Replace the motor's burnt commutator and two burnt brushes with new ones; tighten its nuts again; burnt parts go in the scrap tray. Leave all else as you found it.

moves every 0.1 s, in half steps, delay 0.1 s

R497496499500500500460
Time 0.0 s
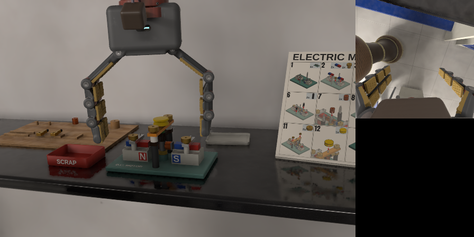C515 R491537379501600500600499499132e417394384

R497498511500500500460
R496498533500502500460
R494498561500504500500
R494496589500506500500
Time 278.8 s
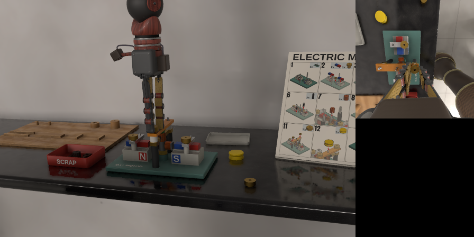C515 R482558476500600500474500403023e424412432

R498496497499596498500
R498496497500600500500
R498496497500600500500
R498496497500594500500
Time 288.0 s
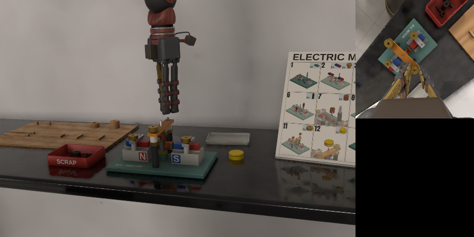C515 R490553503501600500449501586023e427421445

R497496499
R497500499
R497502499
R497506499
R499506498
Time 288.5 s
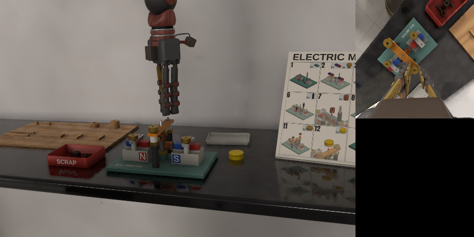C515 R490554503501600500449501586023e427422446

R498508497
R498506497
R496506498
R496504498
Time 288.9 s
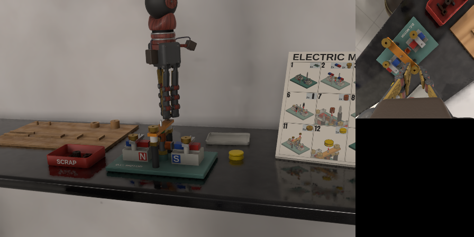C515 R490557503501600500449501586023e428423446

hold
hold
R496498498500546500500
R496498498501592502500
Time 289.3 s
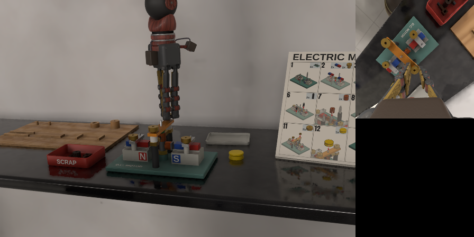C515 R490557503501600500452501588023e428423446

R496498498503612501500
R496498498500614500500
R496498498500614500500
R496498498501614502500
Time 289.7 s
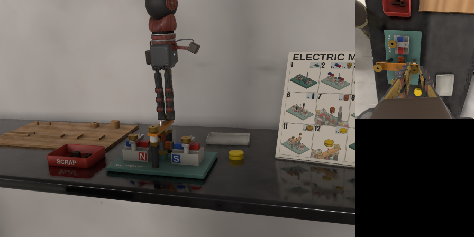C515 R490557503501600500530500595023e428423446

R495498499501616502500
R495498499500616500500
R495498499500614500500
R495498499503614501500
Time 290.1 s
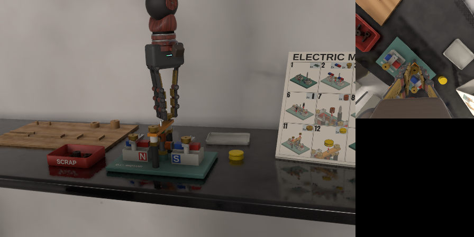C515 R490557503501600500591499541023e428423446

R495498499503614501500
R496498500502614499500
R496498500500614500500
R496498500501616502500
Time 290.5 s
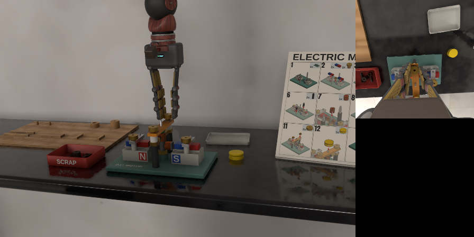C515 R490557502501600501592499460023e428423446

R496498500503616501500
R496498500503614501500
R496498500503614501500
R496498500503614501500
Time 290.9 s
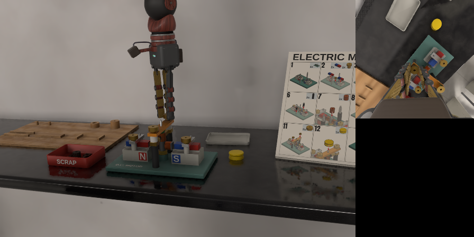C515 R490557502501600500532500405023e428423446

R497498502502614499500
R497498502502614499500
R498498501503616501500
R498498501503616501500
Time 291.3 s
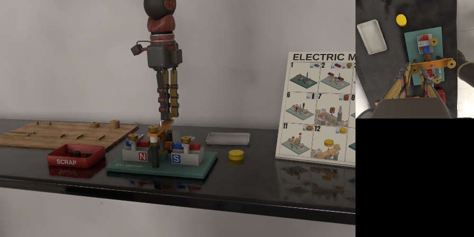C515 R490557502502600500451501413023e428423446

R498498501502614499500
R497498499502614499500
R497498499502614499500
R497498499502614499500
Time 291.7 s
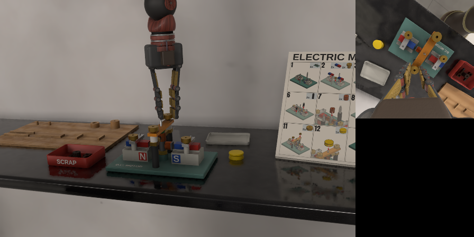C515 R490558503501600500402501478023e428423446

R497498499502614499500
R497498499502608499500
R497498499500568500500
R497498499500526500500
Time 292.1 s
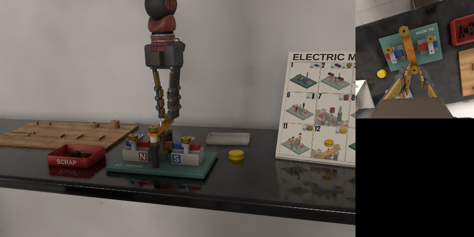C515 R490558503501600500416501553023e428423446

hold
hold
R498496497500500500500
hold
hold
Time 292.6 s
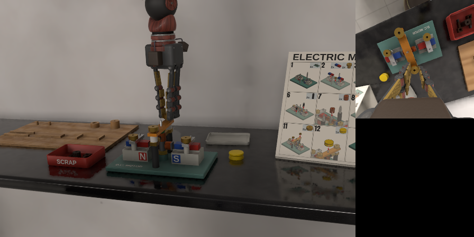C515 R490558503501600499418501558023e428424447

hold
R496496498500492500514
R496498498502476499510
R496498498502442499500
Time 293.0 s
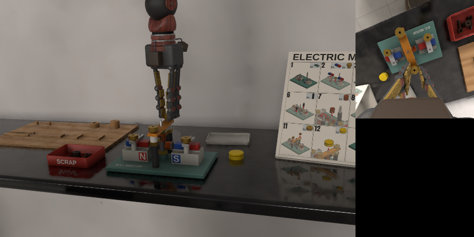C515 R490558503501600500416501554023e428423446

R496498498500410500500
R497498499498394501500
R499496498500388500500
R499494498500386500500
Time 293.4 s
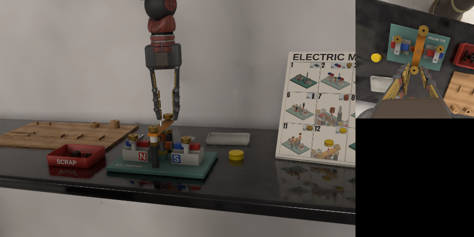C515 R489558503501600500400501492034e428424446

R498494497500386500500
R498496497500388500500
R498496497500388500500
R496496498500386500500
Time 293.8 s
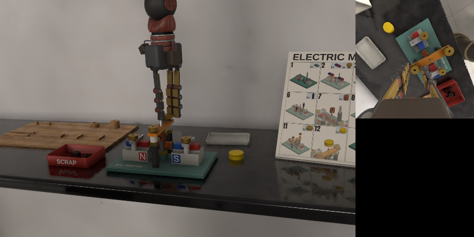C515 R490558503501600500438501421034e428423446

R497496499500386500500
R499496498500388500500
R498496497500388500500
R498494497500386500500
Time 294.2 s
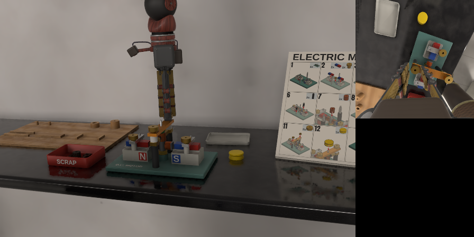C515 R490558503501600501517501401034e428423446

R498494497500386500500
R499496498500388500500
R497496499500388500500
R497496499502386499500
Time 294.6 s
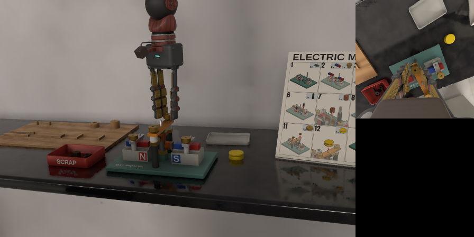C515 R490558503500600501584500446034e428423446

R498496497502386499500
R498496497499386498500
R498496497499388498500
R497496499500388500500
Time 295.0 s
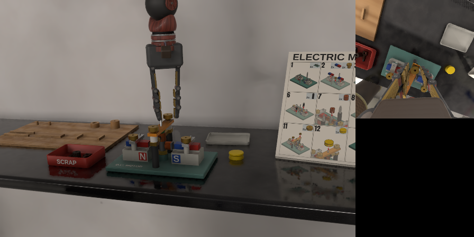C515 R490557503500600501597499526034e428423446

R496496498500386500500
R499494498500386500500
R498494497500388500500
R498496497500388500500
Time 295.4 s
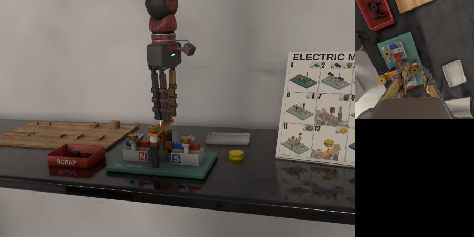C515 R490557503500600500546500589034e428423446

R496496498502386499500
R497496499502386499500
R499494498500394500500
R498496497500434500500
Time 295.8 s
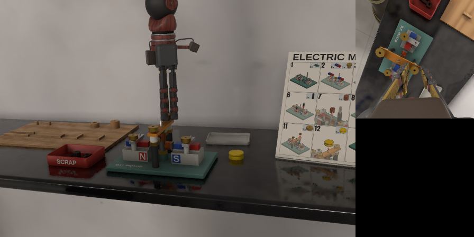C515 R490557503500600500466500594034e428423446

R498496497500476500500
R496496498
hold
R497496499500500500487
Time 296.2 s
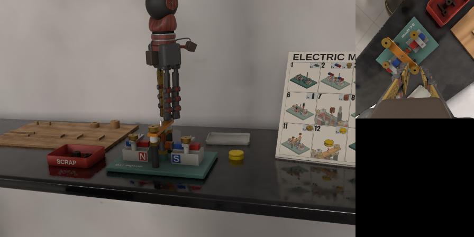C515 R490557503500600500448500586034e428423446

R499496498500502500500
R498496497502504499500
R498496497502510499500
R498496497500520500500
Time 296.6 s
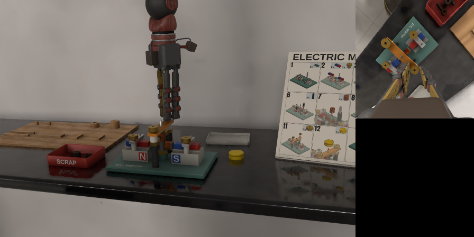C515 R490557503500600500450500587028e428423446

R497496499500554500500
R498496497500588500500
R498496497500606500495
R498496497500610500500
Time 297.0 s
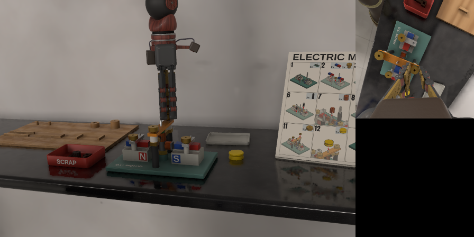C515 R490557503500600500494500600024e428423446

R496496498500612500500
R496496498500614500500
R496496498500614500500
R496496498500614500500
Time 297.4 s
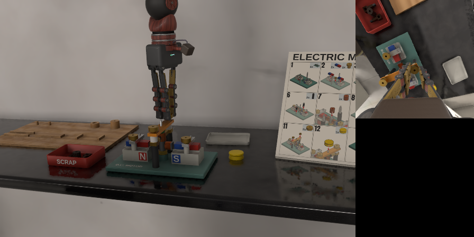C515 R490557503500600501569499572024e428423446

R496496498500614500500
R496496498500614500500
R496496498501614502500
R496496498503614501500
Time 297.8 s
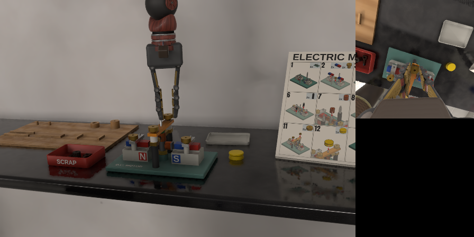C515 R490557503501600500600499497024e428423446

R496496498502612499500
R495496499500612500500
R495496499501614502500
R495496499501614502500
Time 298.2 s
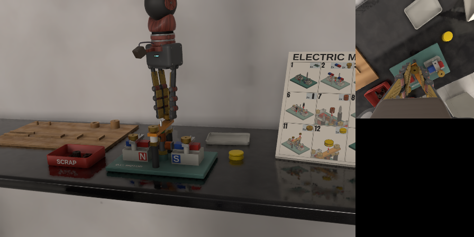C515 R490557502501600501565500424023e428423446

R497496499501614502500
R497496499500614500500
R497496499502614499500
R497496499502614499500
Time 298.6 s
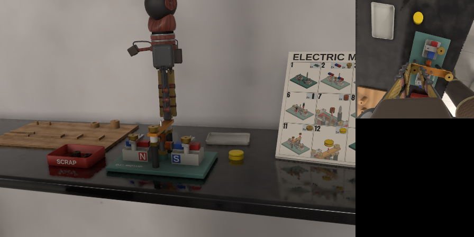C515 R490557502501600500488500401023e428423446

R497496499503614501500
R497496499503612501500
R497496499502612499500
R497496499500614500500
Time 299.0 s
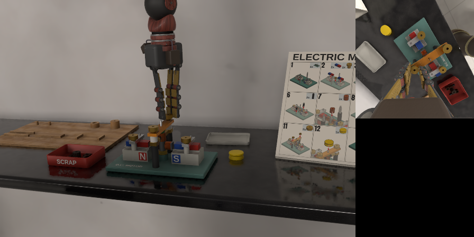C515 R490557502501600500419501442023e428423446

R497496499500614500500
R499496498502614499500
R499496498502614499500
R499496498500606500500
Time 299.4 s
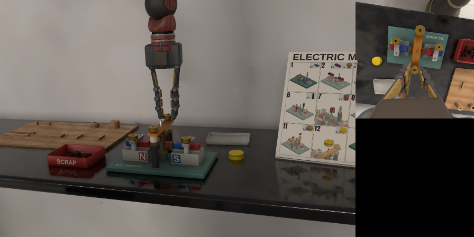C515 R490557503501600500402501522023e428423446

R498496497500566500500
R498496497500526500500
hold
hold
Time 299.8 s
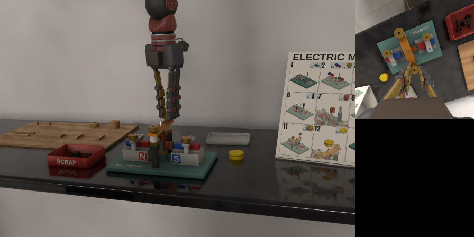C515 R490557503500600500419500558023e428423446

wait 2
R496496498500492500514
R496496498500478500510
R498496497500444500500
R498496497500410500500
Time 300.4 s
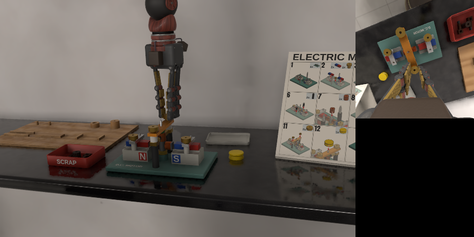C515 R490557503500600500415500553023e428423446

R498496497500392500500
R499496498500388500500
R497496499500386500500
R497496499500386500500
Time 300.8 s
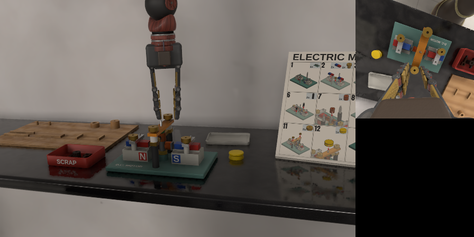C515 R490557502501600500401501483033e428423446

R496496498502386499500
R498496497502388499500
R498496497500388500500
R498496497499388498500
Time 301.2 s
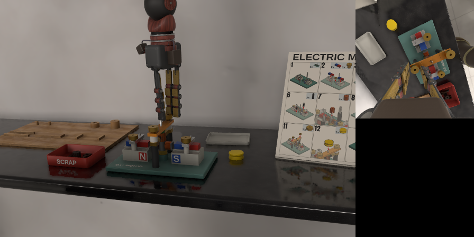C515 R490557503501600501446502416033e428423446

R497496499499386498500
R496496498500386500500
R496496498498386501500
R498496497500388500500
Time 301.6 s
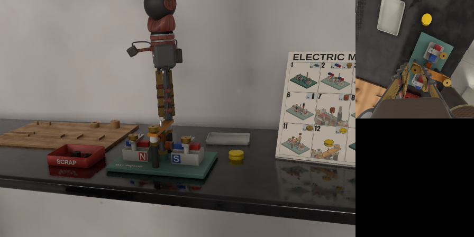C515 R490557503501600501526501403034e428423446

R499496498500388500500
R499496498500386500500
R498496497499386498500
R498496497499388498500
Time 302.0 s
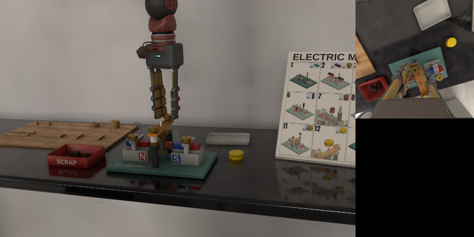C515 R490557503500600501589500454033e428423446

R496496498500388500500
R497496499500386500500
R499496498500386500500
R499496498500388500500
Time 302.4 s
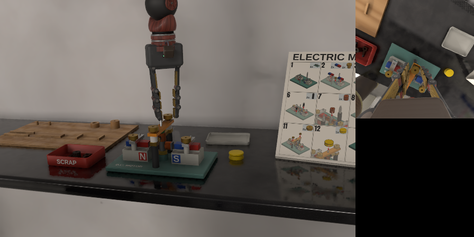C515 R490557503500600501594500534034e428423446

R497496499500388500500
R497496499502386499500
R496496498502386499500
R498496497500388500500
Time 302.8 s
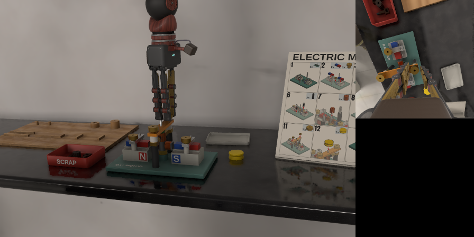C515 R490558503500600500538500593033e428423446

R498496497500388500500
R499496498500394500500
R499496498500432500500
hold
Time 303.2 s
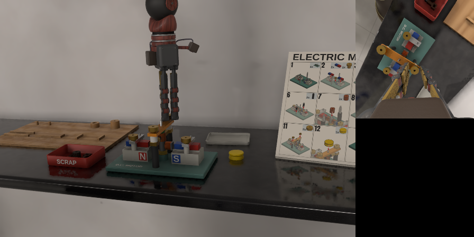C515 R490558503500600500459500591033e428423446

R496496498
hold
hold
hold
R498496497500500500487
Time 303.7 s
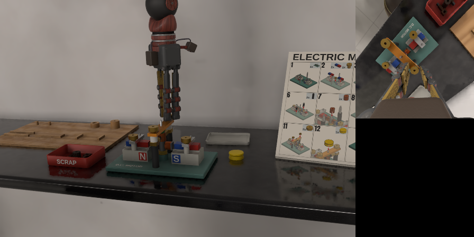C515 R490558503500600500450500586034e428423446

R498496497500504500500
R499496498502510499500
R497496499502520499500
R496496498500552500500
R496496498500588500500
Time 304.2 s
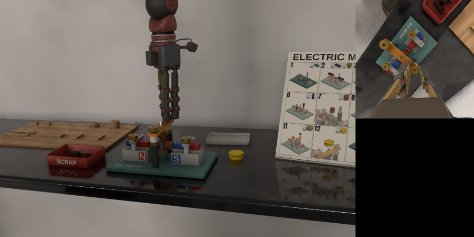C515 R490558503500600500456500590024e428423446

R496496498500606500500
R496496498500612500496
R496496498500612500500
R496496498500612500500
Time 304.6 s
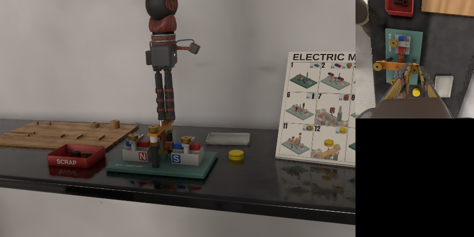C515 R490558503500600501526499597024e428423446

R496496498500614500500
R496496498501614502500
R496496498501614502500
R496496498501614502500
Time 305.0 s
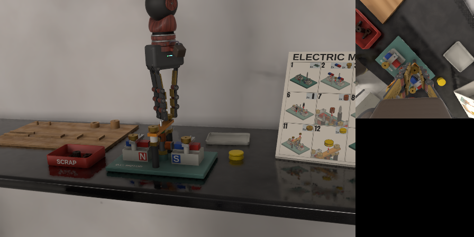C515 R490558503501600501589499546024e428423446

R495496499500612500500
R495496499500612500500
R495496499501614502500
R495496499503614501500
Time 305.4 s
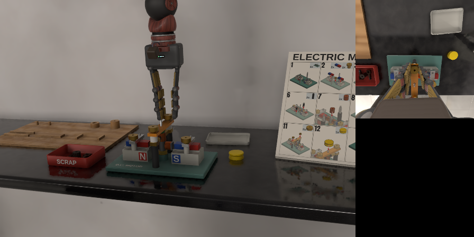C515 R490558502501600500594499466023e428423446

R496496500502614499500
R496496500500612500500
R497496499501612502500
R497496499503614501500
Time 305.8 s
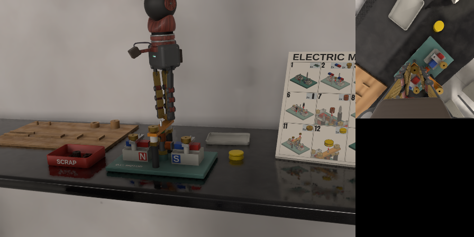C515 R490558502502600500538500408023e428423446

R497496499502614499500
R497496499502614499500
R497496499502612499500
R497496499502612499500
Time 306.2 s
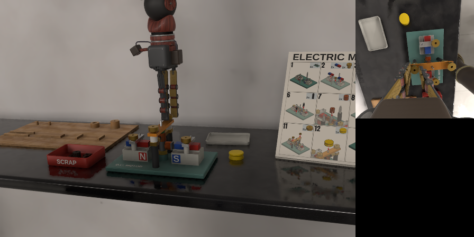C515 R490558502501600500457501410023e428423446

R497496499502614499500
R497496499502614499500
R499496498502612499500
R499496498502612499500
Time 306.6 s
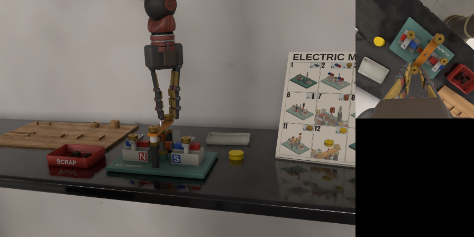C515 R490558503501600499405501470023e428423446

R499496498502614499500
R498496497502606499500
R498496497502568499500
R498496497500526500500
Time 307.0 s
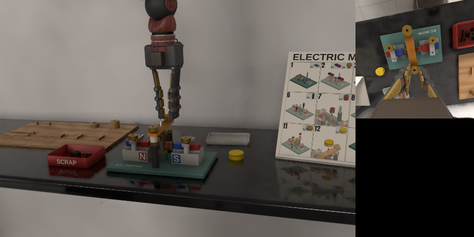C515 R490558503501600500412501548023e428423446

hold
hold
R498496497500492500515
R498496497500478500509
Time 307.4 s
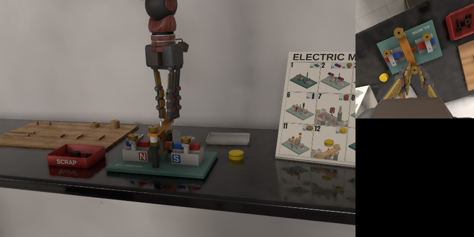C515 R490558503501600500419501558023e428423446

R498496497500444500500
R498496497500410500500
R497496499500392500500
R497496499500388500500
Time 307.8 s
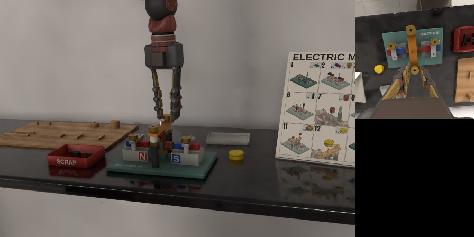C515 R490558502501600500403501523033e428423446

R497496499500388500500
R496496498500386500500
R496494498500386500500
R498494497500388500500
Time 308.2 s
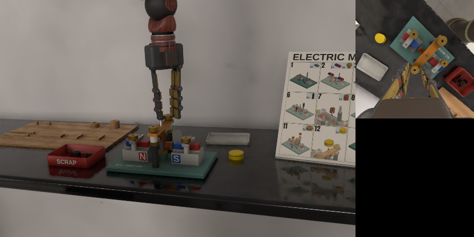C515 R490558503501600500417501444033e428423446

R498496497500388500500
R498498497500386500500
R499498498500386500500
R497496499500388500500
